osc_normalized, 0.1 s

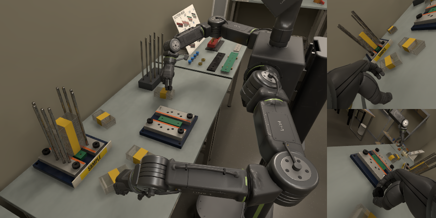R 476 -2 95, 0 0 -100, -19 98 0, 20, tips 13 22 105, 21 55 106, 5 54 105, -8 36 47, -18 35 43. L 337 586 101, 0 0 -100, -98 20 0, 43, tips 13 -11 104, 20 -67 105, 5 -67 105, -8 -34 55, -18 -32 50. Base. Camera 103 882 691, 33 -72 -61, -91 -42 1

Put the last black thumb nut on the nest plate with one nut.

[-0.017, 0.096, 0.005, 0.001, -0.005, 0.108, 0.87, 0.000, 0.000, 0.000, 0.000, 0.000, 0.000, 0.000, 0.000, 0.000, 0.000, 0.000, 0.000, 0.000, 0.000, 0.000, 0.000, 0.000, 0.000, 0.000, 0.000, 0.000, -0.06, 0.000, 0.000, 0.000, 0.000, 0.000, 0.000, 0.000, 0.000, 0.000, 0.000, 0.000, 0.000, 0.000, 0.000, 0.000, 0.000, 0.000, 0.000]
